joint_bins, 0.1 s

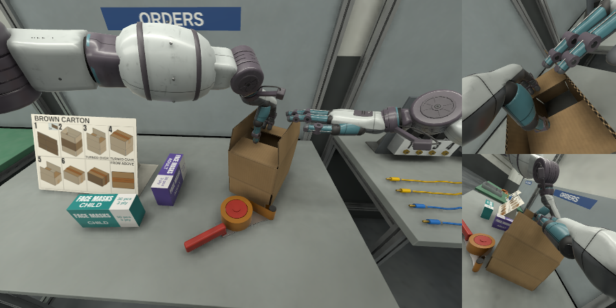R joints 99 76 -67 111 122 -40 -41, 694 -270 242, 22 37 -90, 47 77 43, 35, tips 73 128 91, 38 177 119, 6 190 126. L joints 135 24 -102 97 74 -55 50, 789 -112 240, 1 -1 -100, -85 52 -2, 79, tips 21 -8 153, 30 -108 154, 6 -108 154. Torso joints 385. Base. Head 0 38. Camera 238 0 567, 79 0 -62, 0 -100 0

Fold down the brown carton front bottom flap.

127 127 128 127 128 129 127 75 128 128 128 128 128 128 128 128 128 127 128 127 128 127 129 129 170 128 128 128 128 128 128 128 128 128 128 128 128 128 128 128
